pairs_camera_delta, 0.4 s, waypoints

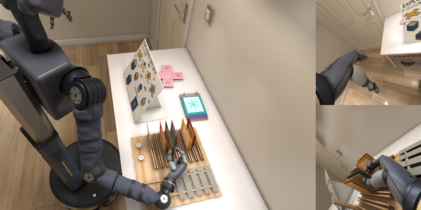R 76 219 990, -22 -77 60, 97 -18 14, 18, tips 15 31 124, 23 63 125, 6 63 125, -10 40 66, -22 39 59. L -541 -460 1176, -6 63 78, -66 56 -50, 96, tips 15 12 123, 21 -106 124, 4 -106 125, -13 -107 122, -28 -104 102. Base. Camera 1002, 6 -63 -78

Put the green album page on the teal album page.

R: position x=-4 y=-13 z=+10 rotation rx=-0.3 ry=+0.2 rz=-0.2 grip=-1 thumb thumb_x=+0 thumb_y=+0 thumb_z=+0 index index_x=+0 index_y=+0 index_z=+0 middle middle_x=+0 middle_y=+0 middle_z=-1 ring ring_x=+0 ring_y=+0 ring_z=+0 little little_x=+1 little_y=+0 little_z=+0 | L: position x=+1 y=+0 z=+0 | base forward=+0 left=+0 turn_left=+0.0
